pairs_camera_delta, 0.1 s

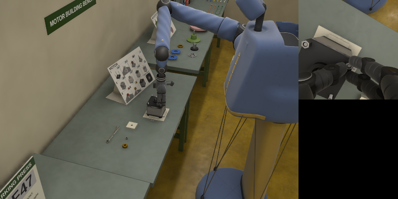R 73 22 2080, -1 83 56, 10 56 -82, 0, tips 0 -13 176, 15 10 178, -15 6 176. Base. Camera 1319, 0 -83 -56

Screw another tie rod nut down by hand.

position x=+0 y=+0 z=+0 rotation rx=-0.5 ry=+19.9 rz=+13.5 thumb thumb_x=+0 thumb_y=+8 thumb_z=-2 index index_x=+0 index_y=-6 index_z=-3 middle middle_x=+0 middle_y=+0 middle_z=+0 | base forward=+0 left=+0 turn_left=+0.0
